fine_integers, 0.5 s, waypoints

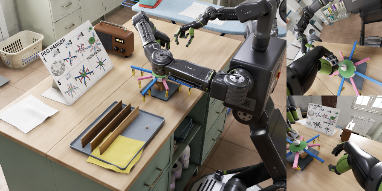R 481 -277 172, 0 50 -86, 98 15 9, 38, tips 15 20 124, 24 73 125, 7 74 125, -9 40 66, -21 39 60. L 491 -43 220, 0 1 -100, 68 74 0, 3, tips 16 -36 124, 23 -55 126, 6 -54 125, -10 -43 56, -22 -41 51. Base. Camera -228 1393 1162, 40 -69 -60, -87 -50 0
48141,-27680,17152,-17665,-21055,-5749,3839,1479,2003,12409,2364,7331,12504,666,7353,12531,-945,4040,6622,-2109,3873,5985,49068,-4345,21965,-11372,-29223,-60,324,1582,-3612,12406,2335,-5519,12609,645,-5352,12519,-986,-4281,5561,-2169,-4144,5086,0,0,0

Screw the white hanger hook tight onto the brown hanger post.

48168,-27680,17138,-17668,-21050,-5742,3892,1452,1995,12377,2362,7337,12502,665,7365,12533,-949,4053,6628,-2069,3887,5909,49146,-4307,21869,-11338,-29250,-97,4644,1561,-1222,12421,2254,-7882,12434,650,-7962,12534,-986,-4181,5861,-2169,-4044,5386,0,5,-1
